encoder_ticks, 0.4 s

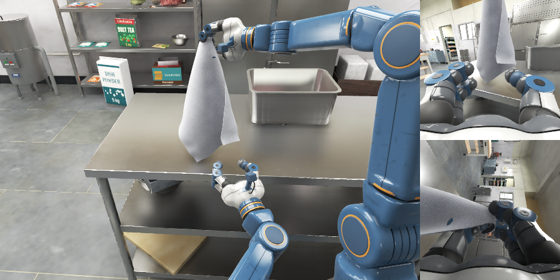R joints 74 -10 15 100 96 31 -108, 386 -622 414, 88 -45 -14, 11 -10 99, 0, tips 0 -5 110, 18 7 113, -17 7 113. L joints -6 104 64 108 -29 -53 12, 312 -399 135, 38 -90 21, -92 -39 0, 45, tips 0 34 116, 15 -33 117, -15 -33 118. Torso joints 97. Camera 316 199 635, 7 -82 -56, -100 -7 -2
2886,1936,2220,3184,3136,2399,814,0,0,-5,110,18,7,113,-17,7,113,1985,3234,2772,3272,1714,1442,2183,45,0,34,116,15,-33,117,-15,-33,118,97

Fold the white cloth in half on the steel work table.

2886,1936,2220,3184,3136,2399,814,0,0,5,101,15,-3,106,-15,-2,106,1985,3234,2772,3272,1714,1442,2183,45,0,34,116,15,-33,117,-15,-33,117,97
